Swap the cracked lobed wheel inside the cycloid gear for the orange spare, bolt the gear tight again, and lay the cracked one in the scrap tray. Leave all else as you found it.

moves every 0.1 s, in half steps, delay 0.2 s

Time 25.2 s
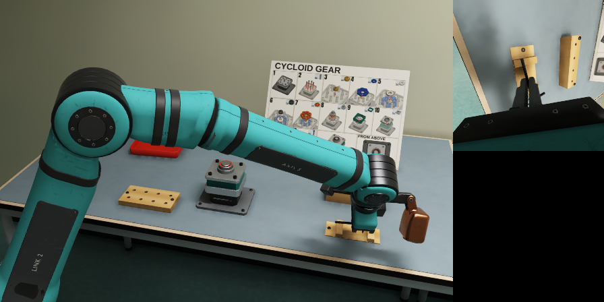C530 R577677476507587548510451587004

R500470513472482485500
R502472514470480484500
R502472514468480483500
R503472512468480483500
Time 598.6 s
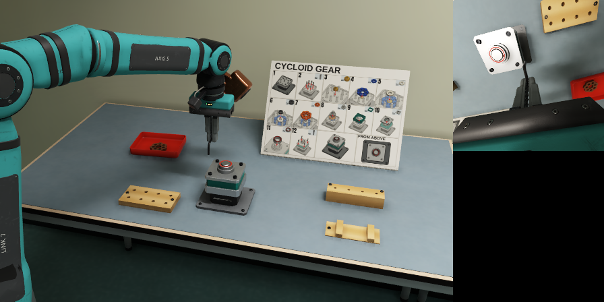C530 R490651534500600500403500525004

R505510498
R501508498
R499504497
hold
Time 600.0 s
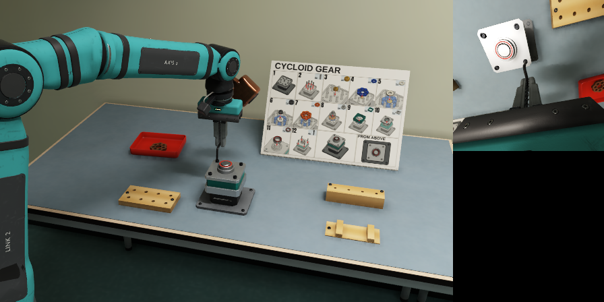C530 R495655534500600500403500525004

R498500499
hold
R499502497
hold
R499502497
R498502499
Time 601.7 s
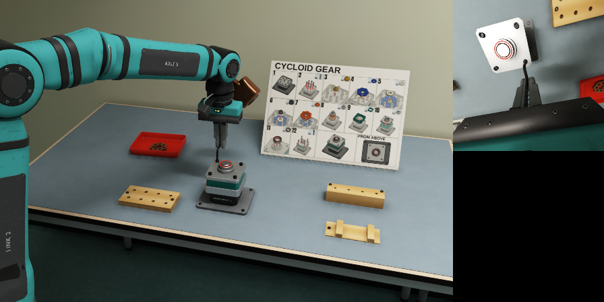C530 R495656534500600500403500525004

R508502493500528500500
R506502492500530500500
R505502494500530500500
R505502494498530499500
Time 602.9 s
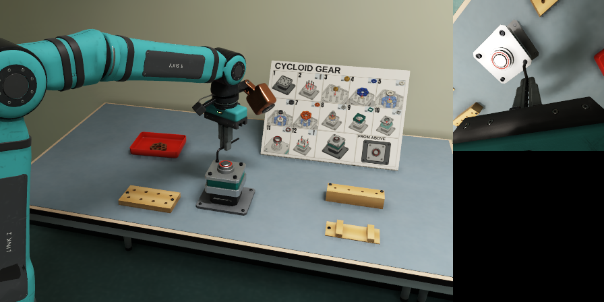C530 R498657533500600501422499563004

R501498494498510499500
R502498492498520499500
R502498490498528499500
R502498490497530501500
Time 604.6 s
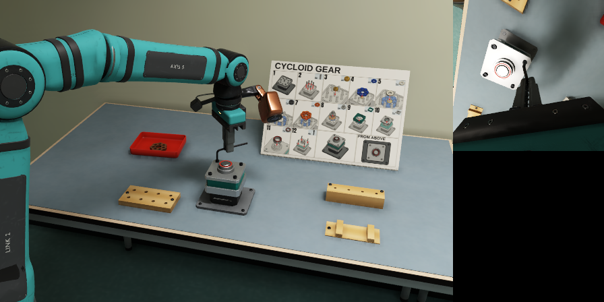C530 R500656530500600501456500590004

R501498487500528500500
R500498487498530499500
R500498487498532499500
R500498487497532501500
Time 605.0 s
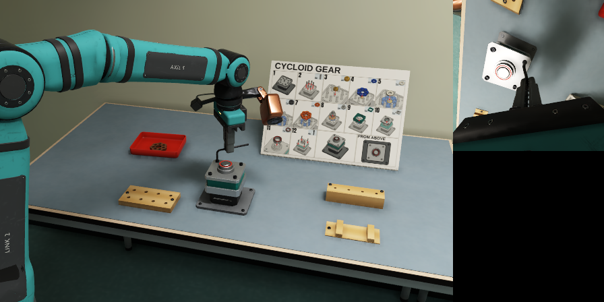C530 R500656529500600501466499594004

R500500485497532501500
R500500487497530501500
R499500488497522501500
R498500490
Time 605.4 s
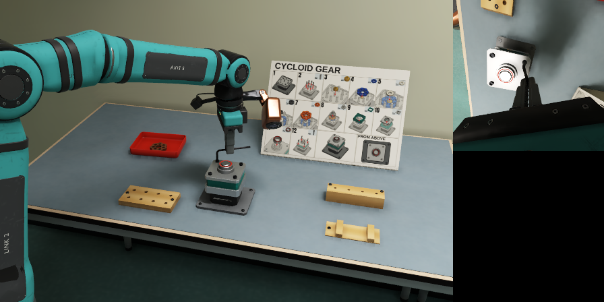C530 R501656528500600501483499599004

hold
hold
R498500490497512501500
R497500488497522501500
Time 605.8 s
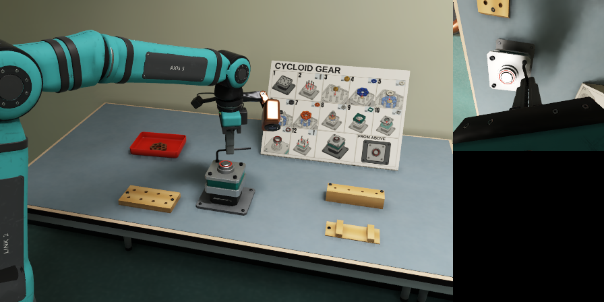C530 R501656527500600501489499599004

R498500486497528501500
R496498485497532501500
R496498485497532501500
R496498485499532502500
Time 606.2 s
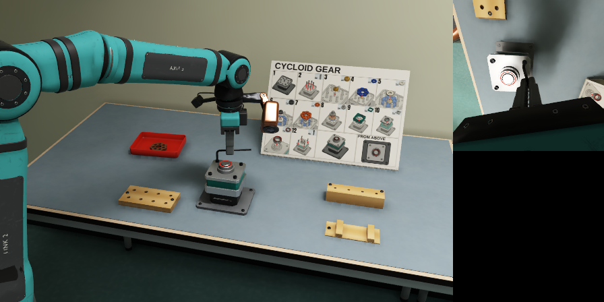C530 R501656526500600501500499600004

R496498485499532502500
R496498485499532502500
hold
R495498491497514501500
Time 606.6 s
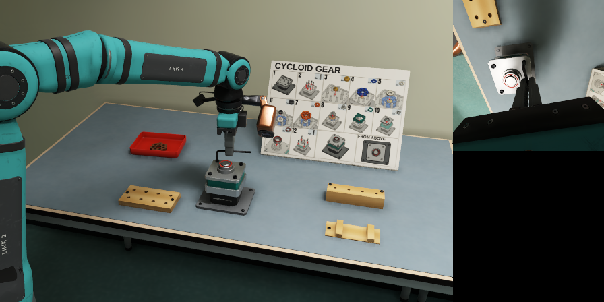C530 R501656525500600501517499599005

hold
hold
hold
R498498495497492501500
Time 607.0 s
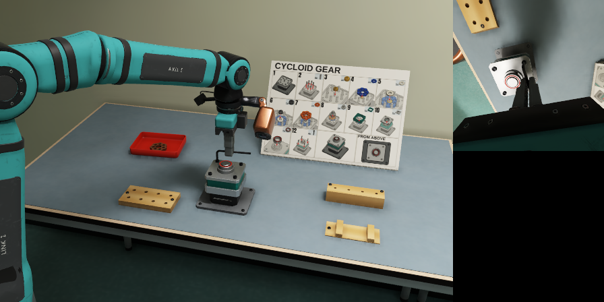C530 R501656524500600501524499597005

R499498497497484501500
R498496499
R496492498500492500500
R497490497500496500500
R497486497
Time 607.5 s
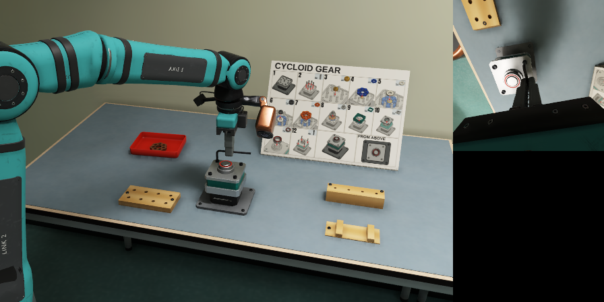C530 R501656524500600500518500598004

hold
R497486497
hold
hold
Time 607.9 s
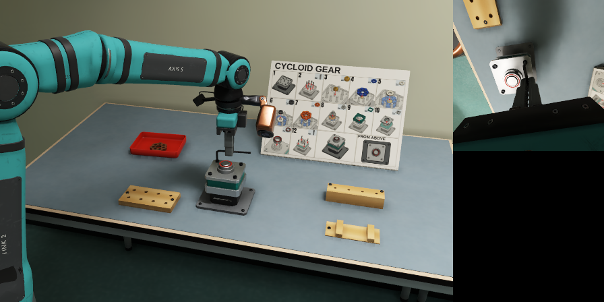C530 R501656524500600500516500599004

R498482499500494500500
R500476500500488500500
R502470501500480500500
R504466502500478500500
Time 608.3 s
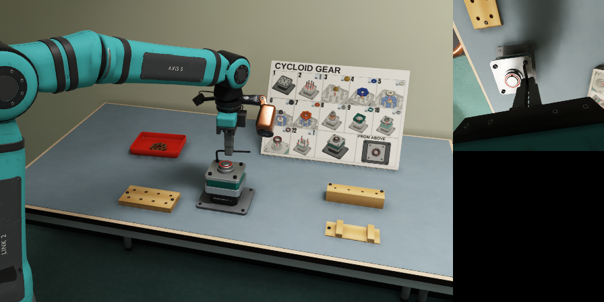C530 R500656525500600500515500599004

R507464499501474498500
R508472497501472498500
R506484496500468500500
R507488494500468500500
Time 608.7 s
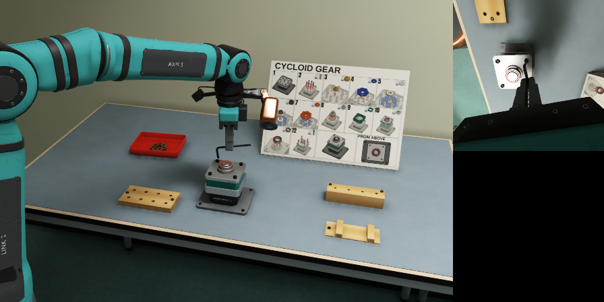C530 R501652525500600500503500600004

R506490492500466500500
R507492490500464500500
R509496486500462500500
R509496484500460500500
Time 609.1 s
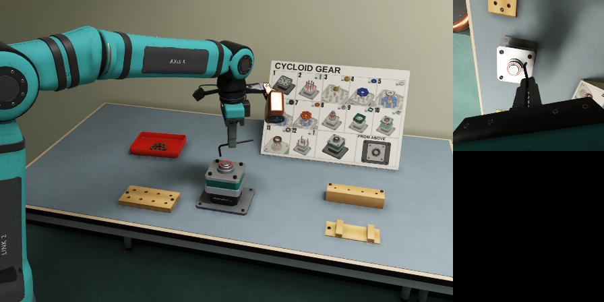C530 R503650524500600500484500599004

R510498483501460498500
R508498482501458498500
R509498480501458498500
R509496480500458500500
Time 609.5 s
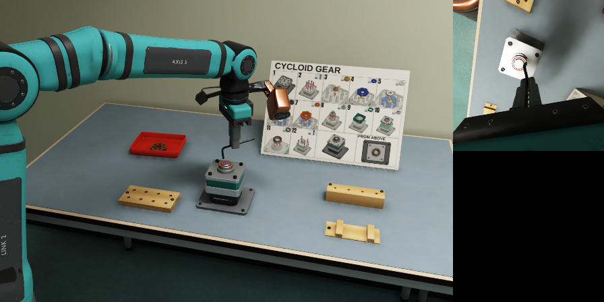C530 R504650522500600500462500592004

R509496480500458500500
R509494480500458500500
R507496479500458500500
R505496480500460500500
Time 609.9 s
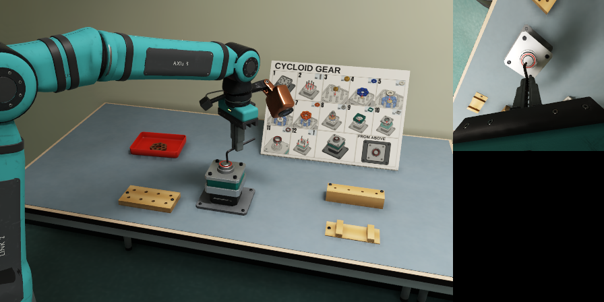C530 R506650519500600500440500580004

R504498482500460500500
R503498484500462500500
R502502486500464500500
R500504487500466500500
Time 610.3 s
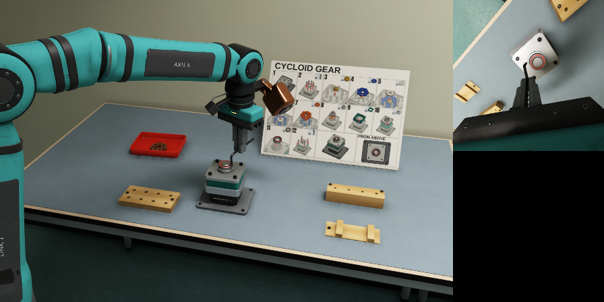C530 R507649516500600500423500563004

R499508488500466500500
R495510491500468500500
R494512495500472500500
R492512498501474498500
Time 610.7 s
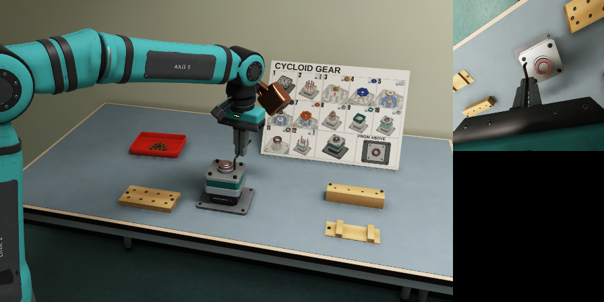C530 R508651514500600500411500546004

R493512501501476498500
R493512501500480500500
R496508500500486500500
hold
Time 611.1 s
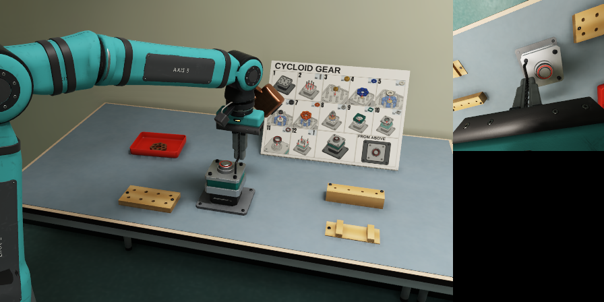C530 R507653513500600500405500531004

hold
hold
R498498499
R498496499496500498500
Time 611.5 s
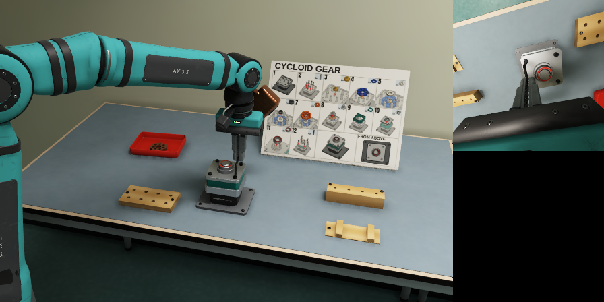C530 R507654514500600500403500525004

R496496498494500495500
R496496498490500493500
R496496498488500492500
R496498498488500492500
R496498498490500493500
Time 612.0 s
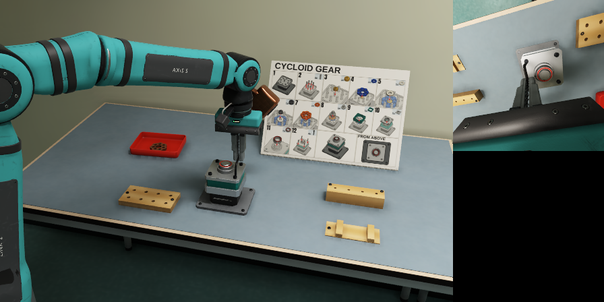C530 R507654514502600497403503524004

R496498498
R496498498496500498500
hold
hold
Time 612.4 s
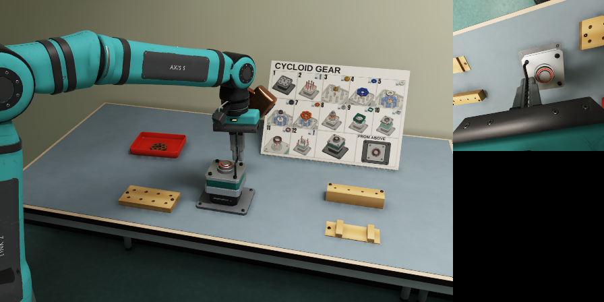C530 R506654514506599491403508524004

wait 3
R498498499
R500500500
R498502499
R498502499
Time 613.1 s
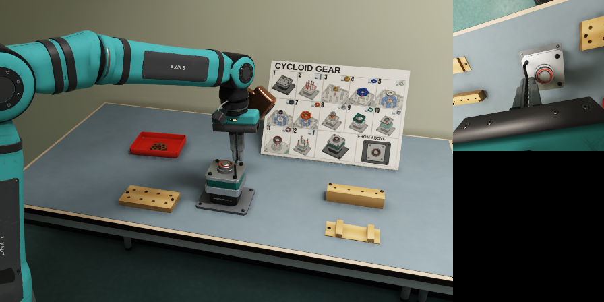C530 R506654514506599490403508524004

R499502497
R498502499
R499504497
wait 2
R502504496501510498500
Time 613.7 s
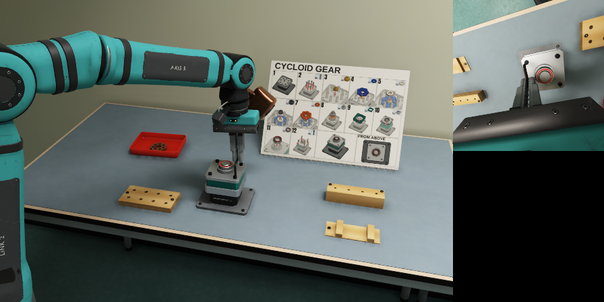C530 R506655514506599489403508524004

R504504495501520498500
R504504495501526498500
R507504494500528500500
R505502494500528500500
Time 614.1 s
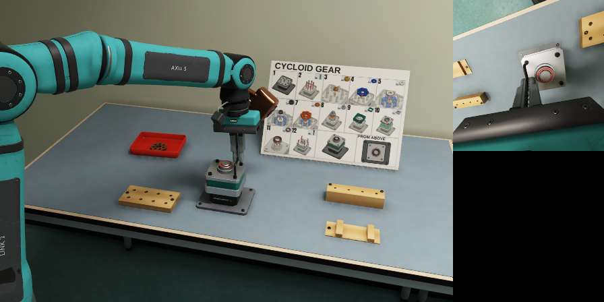C530 R507655513505599489405508531004

R505502494500530500500
R505500494501530498500
R504498495499530497500
R505498494498530499500
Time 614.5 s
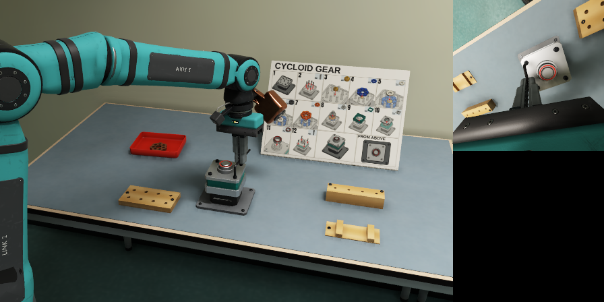C530 R508656513503599489412508547004

R505498494500528500500
R503498495500520500500
hold
hold
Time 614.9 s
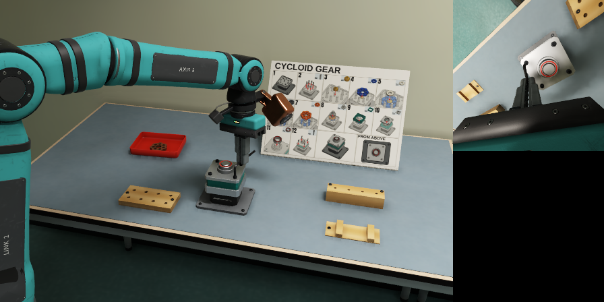C530 R509656512501599488421508560004

hold
hold
R500498496500512500500
R503498495500520500500
R503498493500528500500
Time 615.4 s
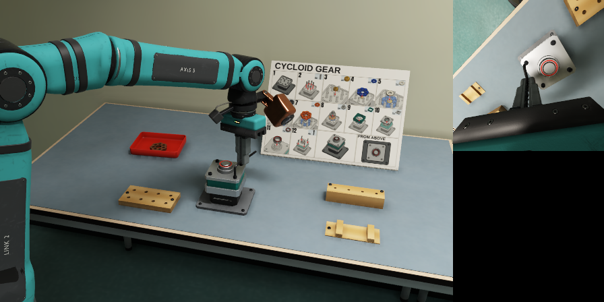C530 R509656512501599488422509562004

R504498491501530498500
R502498490501532498500
R502500490501532498500
R502500490498530499500
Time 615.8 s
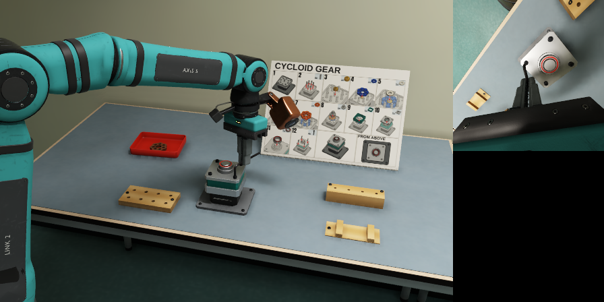C530 R510656511499599488433508573004

R502500490498530499500
R502500490498532499500
R501498489500530500500
R500498491500522500500
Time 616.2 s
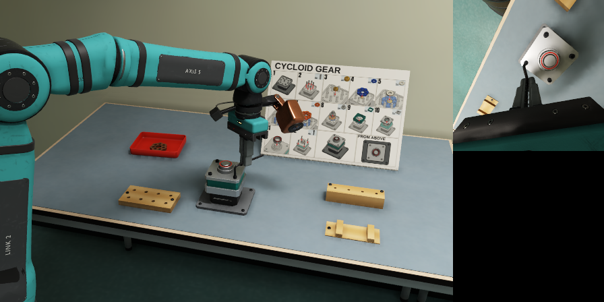C530 R511656510497599488446508584004

hold
hold
hold
R499498493498514499500
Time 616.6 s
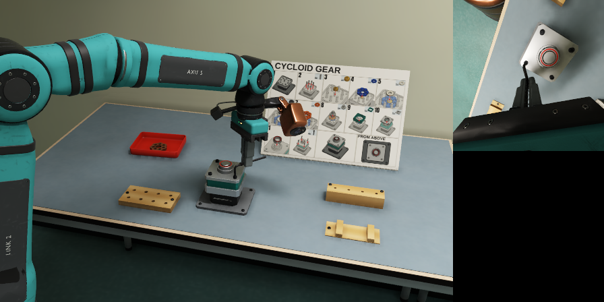C530 R512656509496599489455508589004

R501498489498526499500
R501498487500534500500
R501498487500538500500
R501498487498538499500
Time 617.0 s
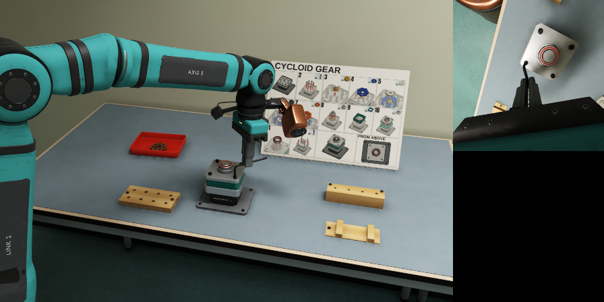C530 R512656509495599489463508592004

R500498487498536499500
R499498488499526497500
hold
hold
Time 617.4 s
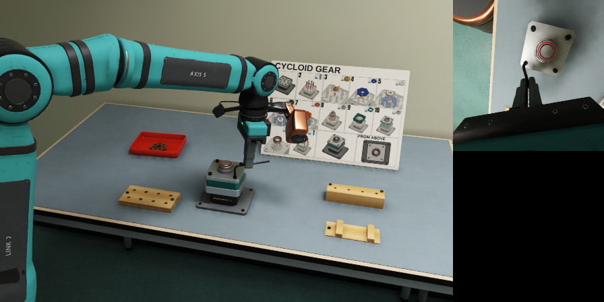C530 R513656507493599490482508598005

hold
hold
R497498492500514500500
R499498488499526502500
R498496486497536501500
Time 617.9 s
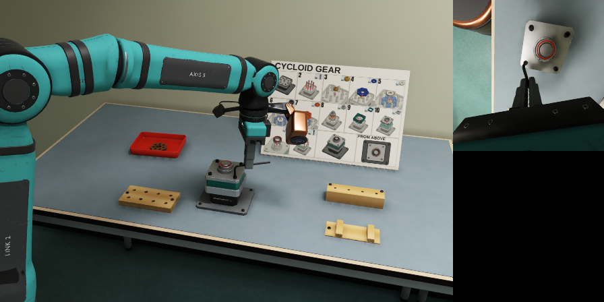C530 R513656507493599491485508599005

R496496485497536501500
R495496487498526499500
hold
hold
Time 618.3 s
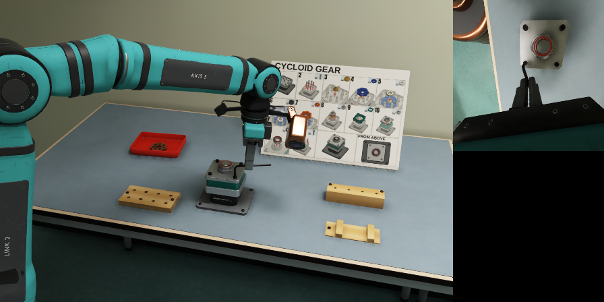C530 R513656506491599493503508600005

hold
hold
R495496491497512501500
R494496489497522501500
R495496487497530501500
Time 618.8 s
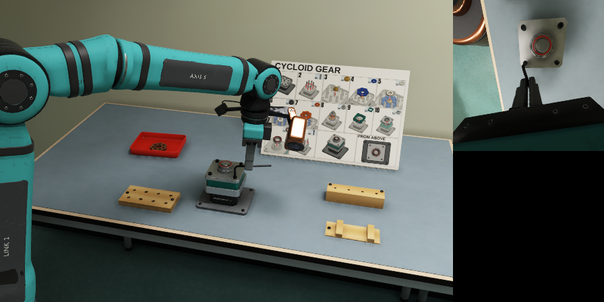C530 R513656506491599493506507600005

R494496484497532501500
R494496484497532501500
R492496483497530501500
R493496486497522501500
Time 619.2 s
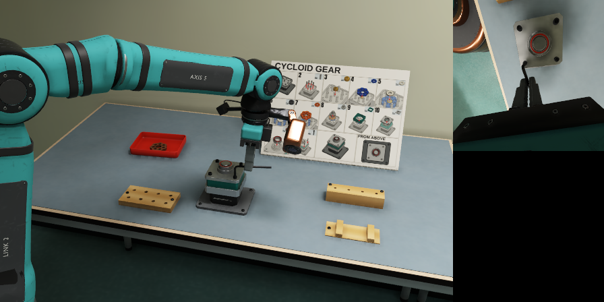C530 R513656505490599494519508598006

hold
hold
hold
R494496493497496501500
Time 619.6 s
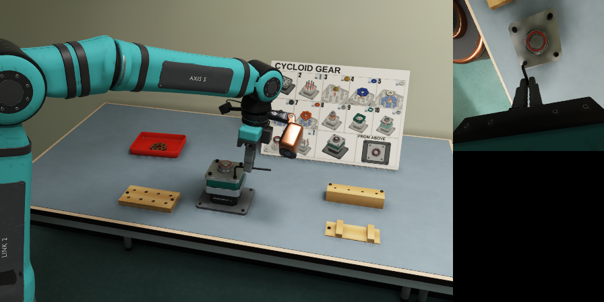C530 R513656504490599496531508595006

R495496496497488501500
R496496498497482501500
R498496499497480501500
R498496499500486500500
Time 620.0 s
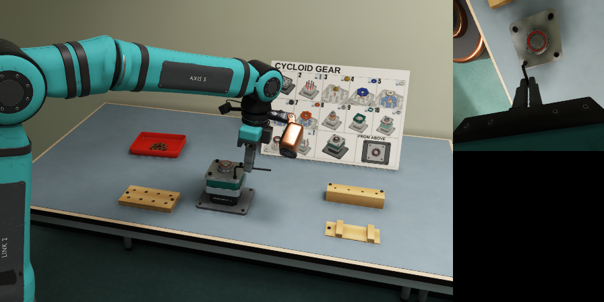C530 R513656503490599495528508596005

R498498499500492500500
hold
hold
R497498497500504500500
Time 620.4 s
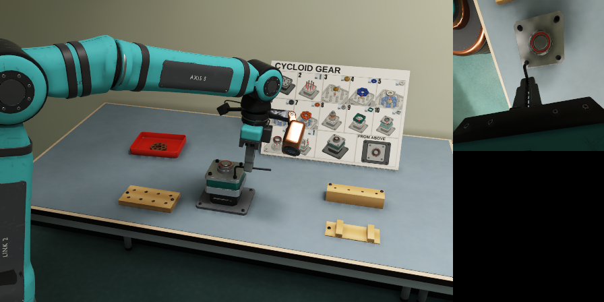C530 R513656504490599494520508598004

R495498496500508500500
R495498496500508500500
hold
hold
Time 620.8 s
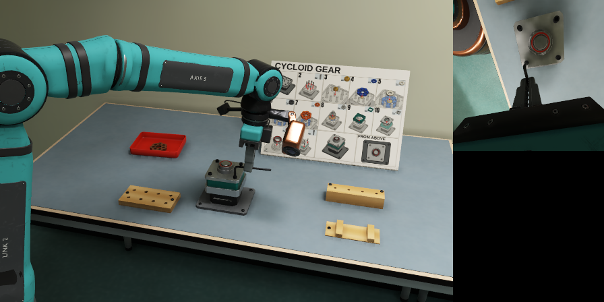C530 R513656504490599494521508597004

hold
R497496497
hold
R496494498
R496492498
R497490497
R497488497
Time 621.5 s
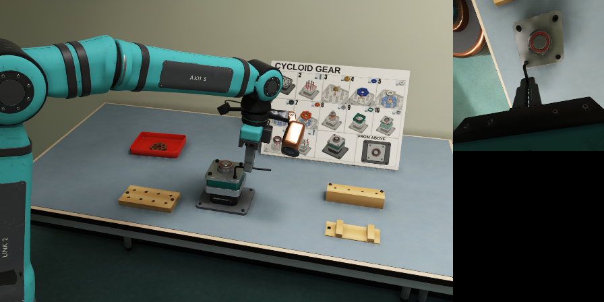C530 R513656504490599494523508597004

R497486497
R497482497
R497480497
R497478497
hold
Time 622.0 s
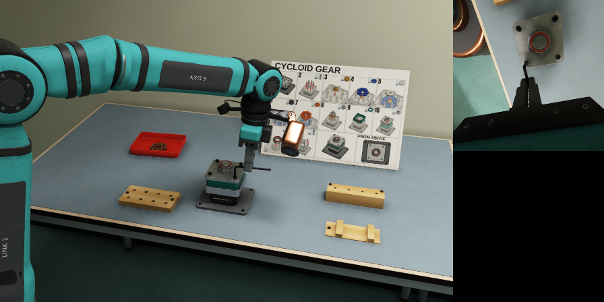C530 R512656504490599494523508597004

hold
hold
R500484496
R500490496498500499500
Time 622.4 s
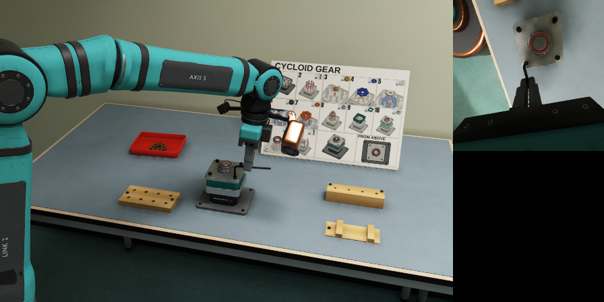C530 R512656504490599494523508597004

R499492497
R499494497498498499500
hold
R499494497498498499500
hold
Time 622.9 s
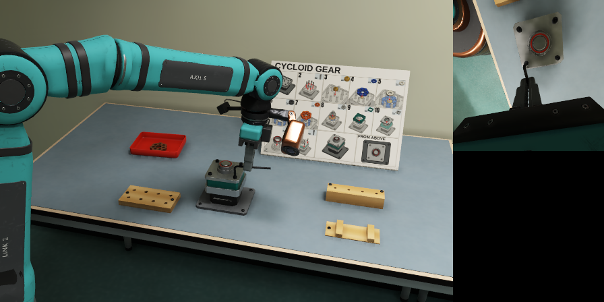C530 R512656504489599494522508597004

hold
R499494497501502498500
hold
hold
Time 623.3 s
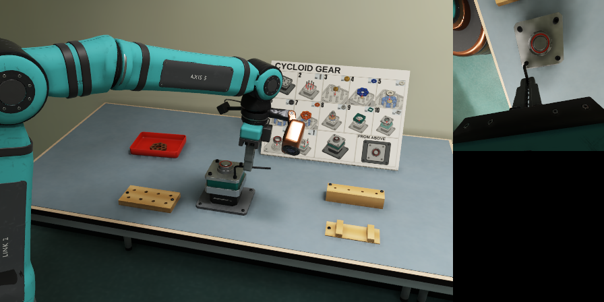C530 R512656504489599493521509597004

hold
R500494496500500500500
R500494496499500502500
R502494496501500503500
R502492496500500504500
